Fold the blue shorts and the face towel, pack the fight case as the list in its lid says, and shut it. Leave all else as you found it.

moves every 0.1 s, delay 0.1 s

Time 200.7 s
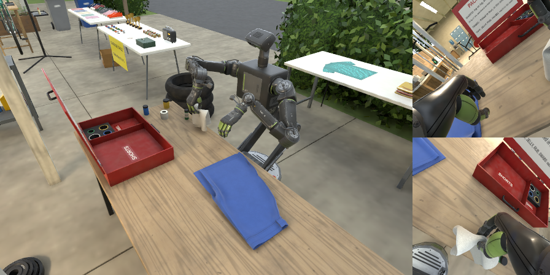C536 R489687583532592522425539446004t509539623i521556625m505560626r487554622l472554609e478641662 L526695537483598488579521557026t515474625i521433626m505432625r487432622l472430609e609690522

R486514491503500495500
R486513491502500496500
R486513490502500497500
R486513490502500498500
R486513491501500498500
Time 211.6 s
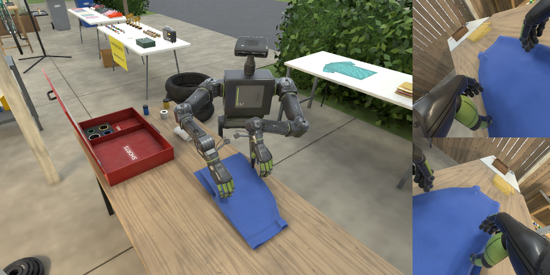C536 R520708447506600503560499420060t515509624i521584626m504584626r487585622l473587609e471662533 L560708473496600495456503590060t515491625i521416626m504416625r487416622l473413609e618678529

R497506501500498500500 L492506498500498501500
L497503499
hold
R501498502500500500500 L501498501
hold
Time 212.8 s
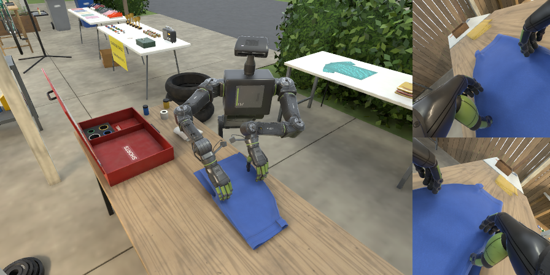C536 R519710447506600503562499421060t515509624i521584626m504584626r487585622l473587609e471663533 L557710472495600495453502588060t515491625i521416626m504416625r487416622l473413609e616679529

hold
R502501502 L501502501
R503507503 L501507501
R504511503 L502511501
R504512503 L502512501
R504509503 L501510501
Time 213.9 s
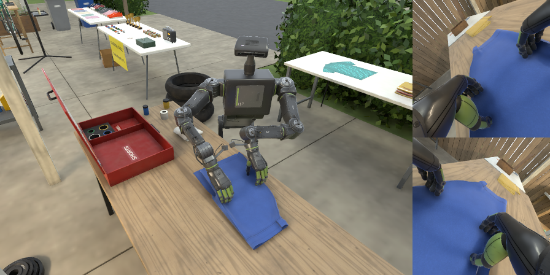C536 R520717448506600503561498421060t515509624i521584625m504584625r487585622l473587609e471666533 L558717472495600495453502588060t514491624i521416626m504416625r487416622l473413609e616682530

hold
R501504501 Lt501500500
hold
Rt500501500
Ri501501500 Lt502499500
Rm501501500 Li500500499
hold
Lm500499501
hold
Li500500501
hold
R501503502501500500500t500507500i499497500m500499500r500494500l500495500 Lt501493500i500504500m500501500r500506500l500507500
Rt501519499i499491500m500495500 Lt501483499i500509500m500504500
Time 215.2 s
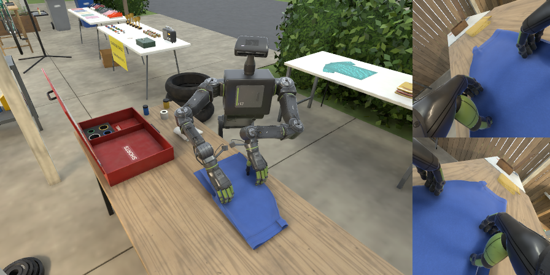C536 R520717448506600503561499421061t515509624i521584625m504584625r488585622l473587609e472666533 L558717472495600495453502588060t515491624i521416626m504416625r487416622l473413609e616682530

R501504501t502531495i499485498m500492499l500495500 Lt502472496i500515498m500507499
Rt502530494i500484498m500490499r500496500l500497500 Lt502472495i500514498m500509499r500504500l500503500
Rt501520495i500487498m500489499r500493500l500493500 Lt501481496i500511498m500510499r500506500l500506500
Rt500503499i500493499m500491500r500491500l500491500 Lt500496500i500505500m500509500r500509500l500508500
R499503503501500501500t499496502i500498500m500494501r500494500 Lt500503501i500501500m500506500r500506500
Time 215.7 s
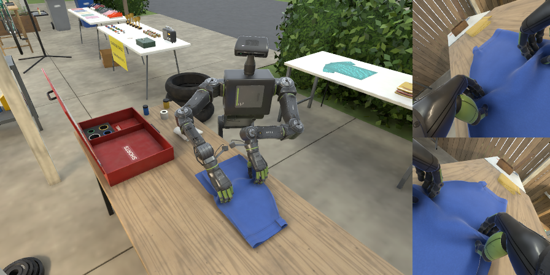C536 R521717447507600503561498421016t517540619i521568624m504575624r488575622l473577609e472667533 L558717472495600495452502588020t516463620i521433623m504424624r487425622l473423609e616683530

Rt499488504i500504501m500500501r500500499l500500501 Lt499510503i500496501m500501501r500500499l500499500
Rt499481504i500510502m500504501r500506500l500506500 L500502502t499517503i500490501m500497501r500494500l500494500
Rt499481503i500511501m500505501r500507500l500508500 Lt499518503i500489502m500496501r500493500l500492500
Rt499482502i500510501m500505501 Lt499517502i500490501m500496501
Rt499486501i501507500m500505501 Lt499514501i500493501
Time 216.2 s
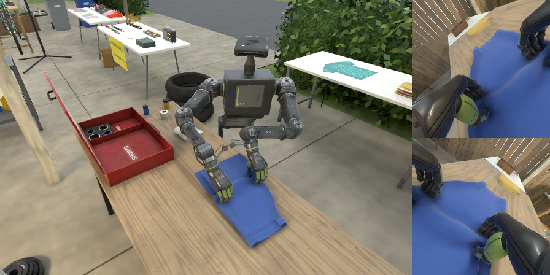C536 R521717448506600503561499421037t516523624i521575625m504575624r488577622l472579609e472666533 L558717472495600494453503588038t515477624i521424625m504424625r487423622l473421610e616682530

Rt499488500 Lt499513501m500497501
Rt499490500m500504501 Lm500497501
Rt500503500i500499500m500501501r500495500l500494500 Lt500503501i500499500m500499501r500505500l500503500
Rt501516498i499493499m500498500 Lt501491499i500505499m500502500l500506500
Rt502528495i499487499m500495500 Lt501481496i500510498m500504499
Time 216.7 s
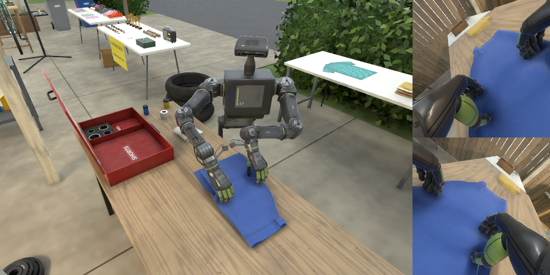C536 R521717448506600504561499421048t515515624i521579625m504577625r488576622l472578609e472666533 L558717472495600495452502588047t515483624i521420626m504423625r487424622l473421609e616682530

Rt502533491i499484498m500493499 Lt502472493i500515498m500507498
R500503501i500487498m500492499r500497500l500498500 Lt503472491i500514497m500509498r500502500l500502500
R500503502t500509498i500493499m500493499r500495500l500495500 Lt502485496i500509499r500503500l500503500
Rt499496503i500498500m500495500r500494500l500494500 L500503502t500499501i500503500m500505500r500505500l500505500
R499503503t499492504i500500501r500494500l500494500 Lt499507504i500500501m500503501r500505500l500505500
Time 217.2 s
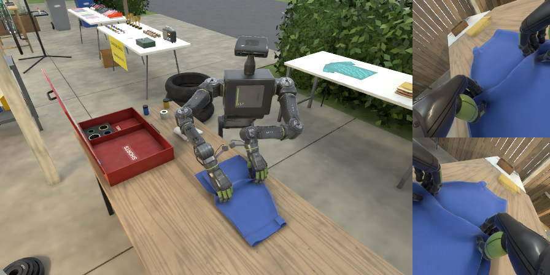C536 R521717448506600503561499421007t517545618i521565624m504569624r488570622l472572609e472666533 L558717472495600495453502588008t517456618i521435623m504430623r487429622l473427609e616683530

R499504503t499491504m500498501l500496500 Lt499508504i500499501r500505500l500505500
Rt499492503i500501501r500497500l500497500 Lt499508503i500498501m500502501r500504500l500504500
Rt499494502i500501500l500499500 L501504501t499507502m500501501r500502500l500502500
Rt499491502i500504500m500501501r500502500l500503500 Lt499509502i500497501m500499501r500498500l500498500
Rt500488502i501506501m500503501r500506500l500507500 Lt499513502i500495501m500497501r500494500l500494500
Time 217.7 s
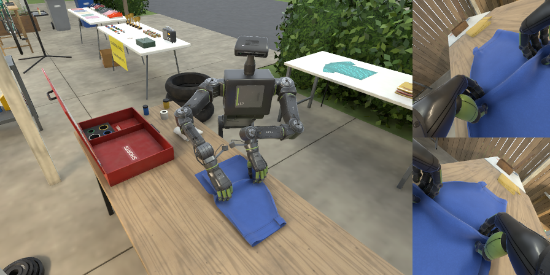C536 R521717448506600503561498421017t515535622i520565625m504568624r488565622l472567609e472667533 L558717472495600494453503588016t516464622i521434624m504432624r487434622l472433610e616683530

Rt500487502m500503501r500507500l500507500 L500504502t499513502i500494501r500494500l500493500
Rt500488501i501505501m500503501 Lt499513502i500494501m500496501
Rt499490501i500504500m500503501 L501504501t499511502i500494501r500498500
Rt499491501i500504500 Lt499511502
R500504501m499503501r500501500 L501504501t499510501i500496500m500497501
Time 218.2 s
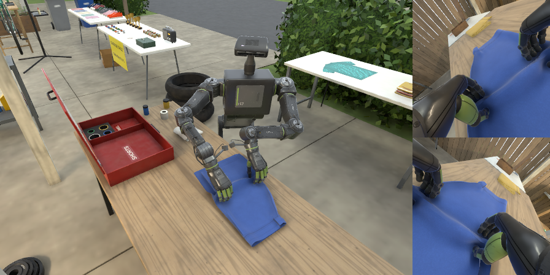C536 R521717448506600503561499421033t515523624i521571625m504570625r488572622l472574609e472666533 L557717472495600494453502588031t515475624i521429626m504429624r487428622l472426610e615683530

Rt500503500i500498500m500501501r500495500l500494500 Lt500499500i500502500m500499501r500506500l500506500
Rt501514497i500492499m500498500 L501504502t501491499i500506499m500501500
Rt502525493i499487497m500495499r500495500 Lt501483496i500511498m500503499
Rt502528491i499486496m500493498 Lt502476493i500514497m500506499
Rt502522492i499488496m500492498r500497500l501498500 L501503501t502477492i499513497m500507499r500502500l500502500
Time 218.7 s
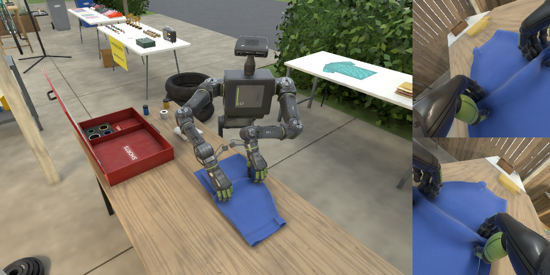C536 R521717448506600503561499421014t516537621i521563624m504568624r488567622l472568609e472666533 L557717472495600495453502588019t516466622i521434624m504430624r487433622l472432610e615683530

Rt501509497i500493498m500494499r500497500l501497500 Lt501486495r500502500l500502500
Rt501509497i500491498m500495500r500496500l500497500 L501503502t501490496i499508497m500506499r500503500l500504500
Rt500507498i500492499r500496500l500497500 Lt500494498i500507498r500504500
R500504502t501511496i500489498m500495500r500496500l500497500 Lt501490496i500509497m500506499l500503500
Rt501510496m500495499r500496500l500497500 Lt501491497r500503500l500502500
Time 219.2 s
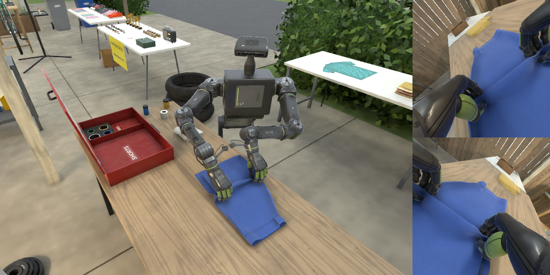C536 R521717448506600503561499421004t517544620i520562624m504563624r488563622l472564609e472666533 L557717472495600494453503588004t517456619i521439624m504435623r487437622l472436610e616683530

Rt501514494i500487496m500494498r500496500l500497500 Lt501486494i500512496m500506499l500502500
Rt501513495i500488496l500497500 L501504501t501485494i500513496r500503499
R499504502t501516493i499487495m501494498 Lt501485493m500506499l500502500
Rt501517492i499486495m501494498r500498499 Li499514496m501506499r500503500
Rm500493498r500498499l500499500 Lt501484492i499515495m501507498r500503500l500502500
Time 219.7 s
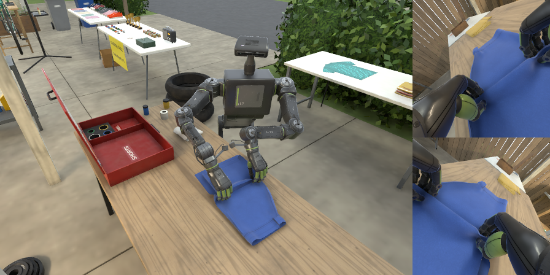C536 R521717448506600503561499421002t517544620i521561624m504561624r488560622l472560609e472666533 L558717472495600494453503588002t517455620i521439624m504437624r487439622l472438610e616683530

Rt501517492i500485495
Rm500493498r500498500l500499500 L500504502t501483492m500507498r500503499l500502500
Rt501518492
Ri499485495r500497500l500499500 Li499515495
Lt501482492
Rt501519491i499484494m500493497l500499500 Lm500507498
Rm500492497 Li499516494r501502500l500501500
R500504502l500499500 L501504502t501481491i499517494m500508498r501503500
hold
Ri498483494r500498499
Lm501508497l500501500
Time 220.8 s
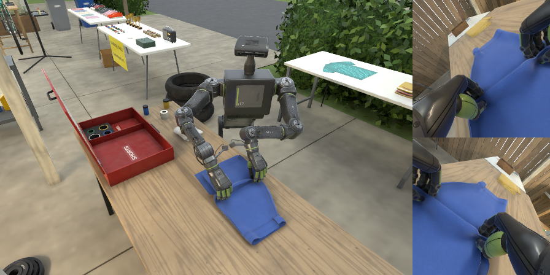C536 R521716448506600503561499421001t517544621i520560625m503559625r487557622l472557609e472666533 L558717472495600494453503588001t517455621i522440625m504439625r488443622l472442610e616683530

Li499518493r500502500
R499503501t502520491m501492497r500498500l500499500 L501503502
R499500501 L500500502t501480490
R499495501 L500494502m500509497r500502499
R499488501t502521490i500482494r500498499 L501487501501501501500
R500480502m501492497r500498499l500499500 L501480501l500501500
R501474502i500482493m501491497r501497499 L502475502i497518493
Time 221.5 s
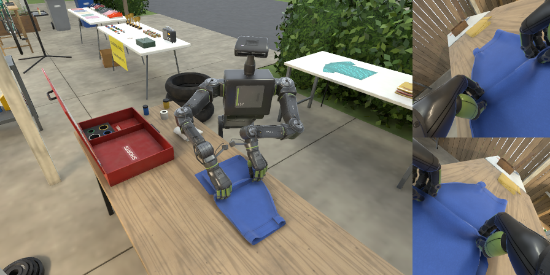C536 R520714448506600504561500421001t517544621i520561626m504559625r487556622l472556609e471664533 L558714472494600496453501588000t518456621i523440626m504440625r488445622l472443610e616681529

R501472501499500500500i500481493 L501473502r500501500
R500473501499500499500t502522489l500499500 L501473501e498482495
R500474501498500499500m500491496r500498500 L501474501499500499500t502479490r500501500e500476494
R501474501498500499500t502523489 L501473501r500501500e502474495
R501472501498500499500l501499500 L501473501498500499500e503474496
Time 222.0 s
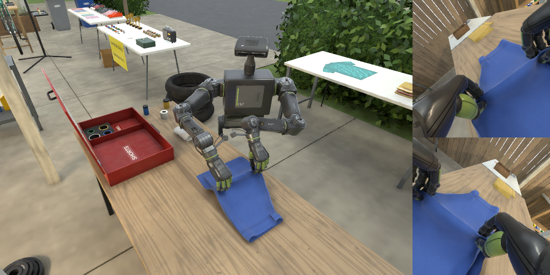C536 R520700448507600502561497421001t517543622i520560626m504558625r488554622l472555609e470659533 L558700472495600495453502588000t517455621i520440626m504440625r488445622l472444609e616670527

R500472501i500481492m501491496 L501473501498500499500t502478489m501509496r500501500l501501500e502475497
R500473501499500499500i500480492r500498500 L501473502498500499500e500472497
R501473501498500498500 L501473502498500499500e500472498
R500473502498500498500e501496500 L501474501498500499500e500473499
R500473502498500499500e501488500 L501473501498500499500e499473500
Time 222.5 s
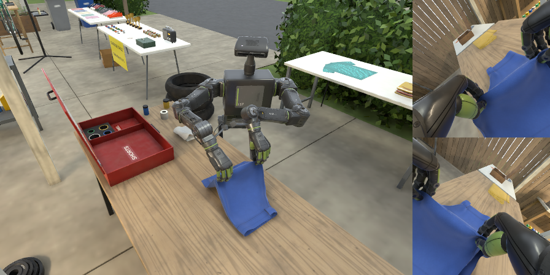C536 R520686448510600499561493421001t518543622i522560626m504559626r487553622l473554609e470654534 L558686472497600491454507588000t517455622i520440626m504440625r487446622l473445609e617656526

R501473501498500499500e501485500 L501473501498500499500e499472502
R501472501498500499500e502487500 L502473501498500499500e499473503
R501474502498500498500e502491500 L502473502498500499500e500472504
R500473502497500498500r500499499 L501473502497500499500e500473505
R500473502497500498500 L501473502497500499500e497474505
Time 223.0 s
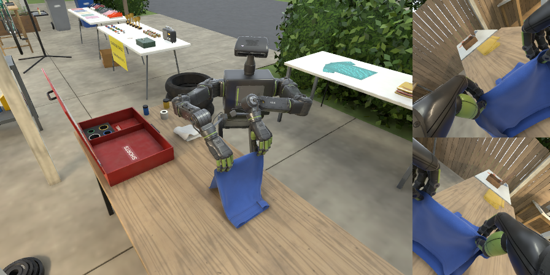C536 R520672447513599495561489422001t518543622i522560626m504559626r487553622l473554609e469647534 L558672471499599487454511588000t517455622i520440626m504440625r488446622l473445609e617640527

R500472502497500498500 L501473502497501498500e498477506
R500473502497501498500 L501473502497501498500
R501473502497501498500 L501474502497500499500
R500473502497500498500 L501473502496500499500
R500473502497500498500m500490495 L501473502496500498500
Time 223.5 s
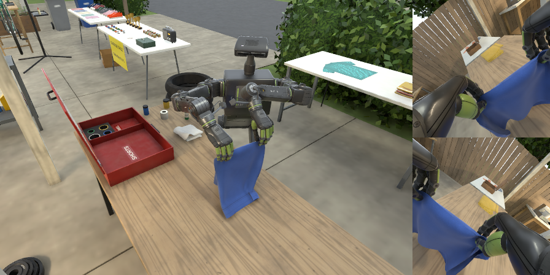C536 R520660448516598490560483422001t518544622i522560626m504559626r487552622l473554609e470643535 L558660472502598482455516588000t517455622i520440626m504440625r488446622l473445609e616632530

R501475503 L501475502497500498500
R501478503498500499500 L501478502498501499500
R501482502498500499500t501523488 L501483501498501499500e497489504
R501487502499500499500 L501487501e498489505
R501491502499500499500 L501492502499500500500e498491504
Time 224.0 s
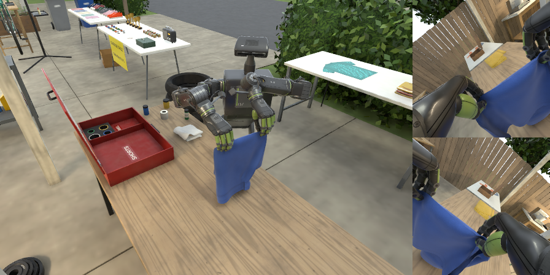C536 R520647448519597486559478423001t518544622i522560626m503559626r487552622l473554609e471638535 L558648471504597477456523587000t517455622i520440626m504440625r488446622l473445609e614624532

L501496502e499497502
hold
hold
hold
hold
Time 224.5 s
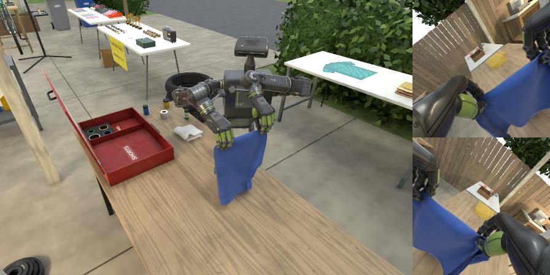C536 R520646448520597486559477423001t518544622i522560626m503559626r487552622l473554609e471638535 L558646471504597477456523587000t517455622i520440626m504440625r488446622l473445609e614624533

hold
hold
hold
hold
hold
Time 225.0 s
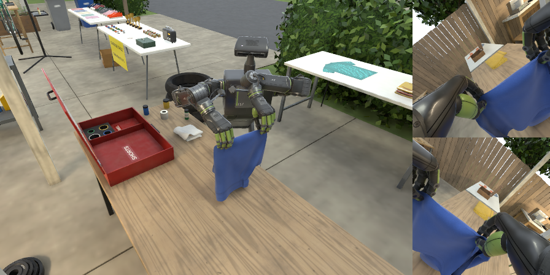C536 R520646448520597486559477423001t518544622i522560626m503559626r487552622l473554609e471638535 L558647471504597477456523587000t517455622i520440626m504440625r488446622l473445609e614624533

hold
R501498501
hold
hold
hold
